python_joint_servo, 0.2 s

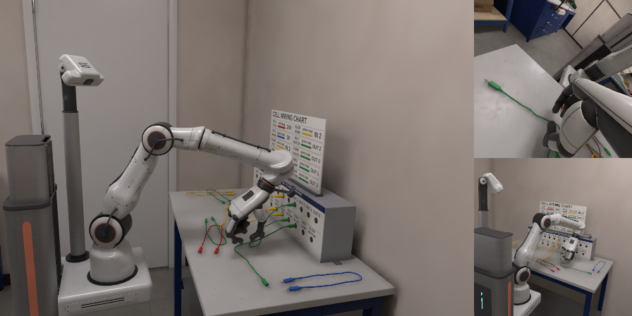R joints 21 22 84 -55 134 111, 490 -192 57, 10 9 -99, -99 5 -9, 9, tips 24 45 155, 25 89 157, 9 62 105, -14 57 94, -30 55 84. Torso joints 284. Base. Camera 37 -1193 573, 37 91 -20, 93 -37 4
arm.servo_j([0.358, 0.384, 1.467, -0.954, 2.336, 1.930])
arm.gripper.move(0.009)
arm.move_thumb(0.024, 0.045, 0.155)
arm.move_index(0.025, 0.089, 0.157)
arm.move_middle(0.009, 0.062, 0.105)
arm.move_ring(-0.014, 0.057, 0.094)
arm.move_little(-0.030, 0.055, 0.084)
torso.move(0.284)
base.move(0.000, 0.000, 0.000)

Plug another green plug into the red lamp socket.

arm.servo_j([0.382, 0.346, 1.500, -0.894, 2.278, 1.805])
arm.move_ring(-0.014, 0.058, 0.094)
